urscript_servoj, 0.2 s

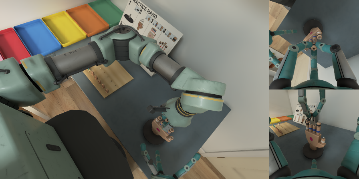R joints -26 41 -10 141 49 -12 109, 357 -147 164, 76 64 0, 56 -66 -50, 142, tips 0 -109 127, 96 55 129, -96 55 129. L joints 87 1 -77 97 -138 129 126, 418 -77 214, 0 0 -100, 20 98 0, 11, tips 0 13 146, 12 -7 146, -12 -7 146. Torso joints 358. Base. Camera 199 -54 690, 38 29 -88, 75 -65 11
servoj([-0.4596, 0.7227, -0.1791, 2.4607, 0.8470, -0.2160, 1.8960]) # right
rq_move(0) # right
set_thumb([0.000, -0.109, 0.127]) # right
set_index([0.096, 0.055, 0.129]) # right
set_middle([-0.096, 0.055, 0.129]) # right
servoj([1.5201, 0.0262, -1.3491, 1.6887, -2.4152, 2.2566, 2.2058]) # left
rq_move(235) # left
set_thumb([0.000, 0.013, 0.146]) # left
set_index([0.012, -0.007, 0.146]) # left
set_middle([-0.012, -0.007, 0.146]) # left
set_torso([0.358])
set_base([0.000, 0.000, 0.0000])

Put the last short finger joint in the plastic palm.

set_index([0.095, 0.055, 0.129]) # right
set_middle([-0.095, 0.055, 0.129]) # right
servoj([1.5189, 0.0306, -1.3487, 1.6956, -2.4151, 2.2573, 2.2077]) # left
rq_move(255) # left
set_thumb([0.000, 0.006, 0.143]) # left
set_index([0.004, -0.001, 0.141]) # left
set_middle([-0.003, -0.001, 0.141]) # left
set_base([0.000, 0.000, 0.0002])
